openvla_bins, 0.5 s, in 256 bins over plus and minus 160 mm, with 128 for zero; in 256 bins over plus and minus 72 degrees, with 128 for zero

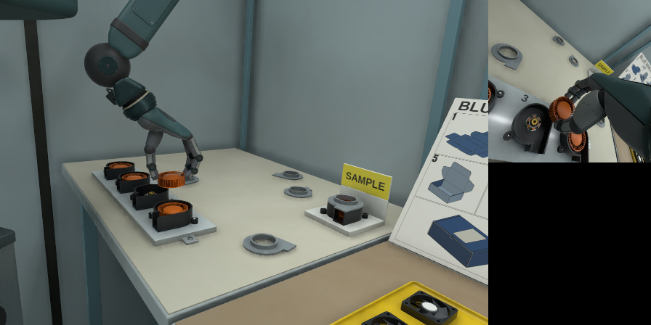R -149 21 717, -5 97 24, 93 -4 36, 49, tips 15 14 124, 24 78 125, 6 78 125. Base. Camera 286, 5 -97 -24

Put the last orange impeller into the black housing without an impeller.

95 134 138 129 118 125 90 128 128 128 128 128 128 128 128 128 128 128 128
